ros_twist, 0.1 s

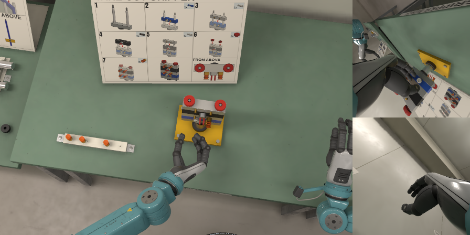R 450 -212 1026, 97 -19 -17, 17 -3 99, 33, tips 15 23 124, 21 71 125, 4 71 125. L 457 159 936, 98 1 -19, 5 95 30, 23, tips 15 -28 124, 24 -66 125, 6 -66 125. Base. Camera 177 212 1960, 32 -2 -95, -3 -100 1

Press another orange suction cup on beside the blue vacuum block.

right_twist: {linear: {x: 0.000, y: 0.000, z: 0.000}, angular: {x: 0.00, y: 0.00, z: 0.00}}
right_gripper: {position: 0.033}
right_thumb: {thumb_x: 0.000, thumb_y: 0.000, thumb_z: 0.000}
right_index: {index_x: 0.000, index_y: 0.000, index_z: 0.000}
right_middle: {middle_x: 0.000, middle_y: 0.000, middle_z: 0.000}
left_twist: {linear: {x: 0.003, y: 0.091, z: -0.015}, angular: {x: -0.41, y: 0.42, z: 0.43}}
left_gripper: {position: 0.024}
left_thumb: {thumb_x: 0.000, thumb_y: 0.000, thumb_z: 0.000}
left_index: {index_x: 0.000, index_y: 0.000, index_z: 0.000}
left_middle: {middle_x: 0.000, middle_y: 0.000, middle_z: 0.000}
cmd_vel: {linear: {x: 0.000, y: 0.000}, angular: {z: 0.00}}
